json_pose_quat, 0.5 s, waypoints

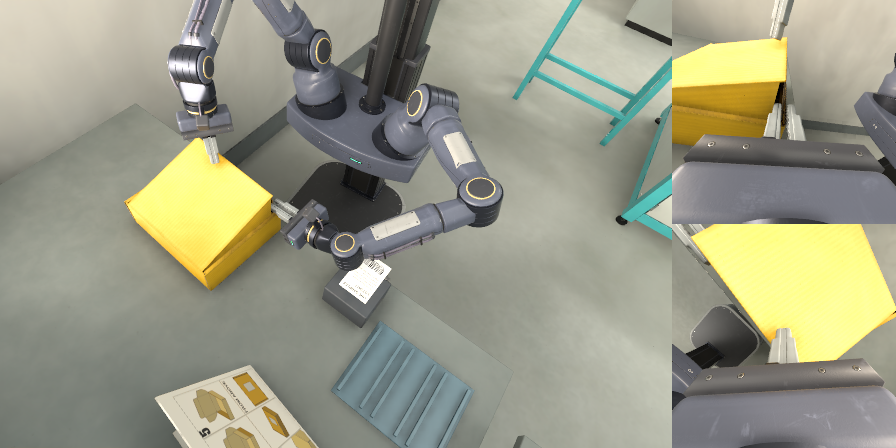R 520 -172 175, 15 19 -97, 78 -62 0, 0. L 515 6 112, -17 -96 -23, -98 15 12, 8. Base. Camera 960 334 927, -50 -19 -84, -51 85 11
{"right": {"position": [0.520, -0.172, 0.175], "rotation": [0.055, -0.894, -0.431, -0.109], "gripper": 0.000}, "left": {"position": [0.515, 0.006, 0.112], "rotation": [0.500, 0.538, -0.570, 0.369], "gripper": 0.008}, "base": [0.000, 0.000, 0.000]}

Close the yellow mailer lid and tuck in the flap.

{"right": {"position": [0.513, -0.167, 0.138]}, "left": {"position": [0.500, 0.030, 0.163], "rotation": [0.494, 0.541, -0.573, 0.368], "gripper": 0.009}}
